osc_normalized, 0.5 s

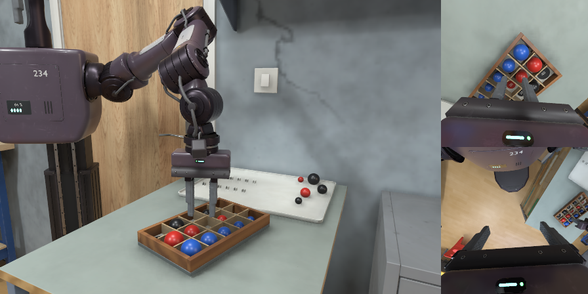R 307 16 470, 0 0 -100, 0 100 0, 110. L 479 465 85, 0 -1 -100, -18 -98 1, 32. Base. Camera 1054 442 336, -97 10 -21, 10 99 1

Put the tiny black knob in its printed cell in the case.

[0.000, 0.000, 0.000, 0.000, 0.000, 0.000, -1.00, -0.414, 0.571, -0.004, 0.001, -0.006, 0.128, 0.42, 0.000, 0.000, 0.000]
